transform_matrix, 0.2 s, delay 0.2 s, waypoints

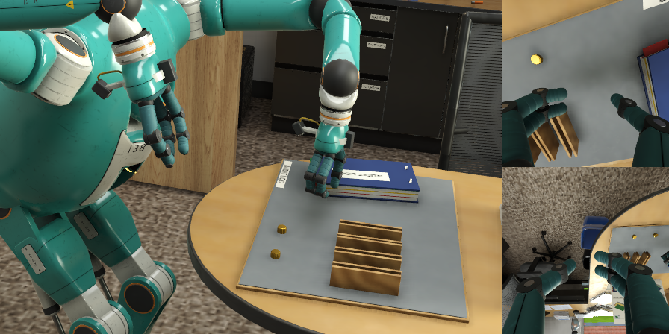R 415 -394 1033, 36 8 -93, -25 97 -1, 27, tips 0 -23 146, 12 21 147, -12 21 147. L 519 55 813, -2 0 -100, 7 100 0, 60, tips 0 46 144, 12 -31 131, -12 -32 133. Base. Camera 971 -1397 1521, -36 84 -40, 91 42 6
right matrix: -0.900 -0.249 0.359 0.415 -0.236 0.968 0.080 -0.394 -0.367 -0.013 -0.930 1.033; gripper: 0.027; thumb: 0.000 -0.023 0.146; index: 0.012 0.021 0.147; middle: -0.012 0.021 0.147
left matrix: -0.997 0.072 -0.016 0.519 0.072 0.997 -0.003 0.055 0.015 -0.004 -1.000 0.813; gripper: 0.060; thumb: 0.000 0.046 0.144; index: 0.012 -0.031 0.131; middle: -0.012 -0.032 0.133
base: 0.000 0.000 0.000

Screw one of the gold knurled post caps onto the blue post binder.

right matrix: -0.899 -0.249 0.360 0.415 -0.236 0.968 0.080 -0.395 -0.368 -0.013 -0.930 1.034; thumb: 0.000 -0.024 0.145
left matrix: -0.957 0.289 -0.011 0.507 0.289 0.957 -0.003 -0.046 0.010 -0.006 -1.000 0.813; gripper: 0.036; thumb: 0.000 0.029 0.129; index: 0.012 -0.023 0.131; middle: -0.012 -0.023 0.131
base: -0.001 0.000 0.000
